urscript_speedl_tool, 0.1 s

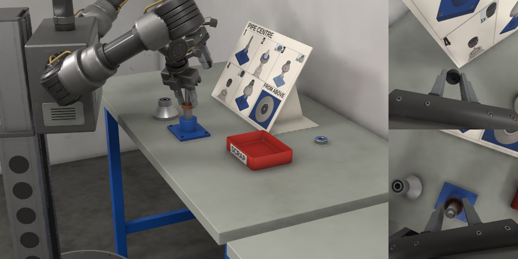R -33 651 1809, 19 93 30, 84 0 -54, 40. L 34 630 2159, 39 92 5, -39 21 -90, 28. Base. Camera 754, -1 38 92, 100 2 0

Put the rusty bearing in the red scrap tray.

speedl(in_tool([0.000, 0.000, 0.000, 0.00, 0.00, 0.00]), a=5) # right
rq_move(185) # right
speedl(in_tool([0.000, 0.000, 0.000, 0.00, 0.00, 0.00]), a=5) # left
rq_move(211) # left
set_base([0.000, 0.000, 0.00])
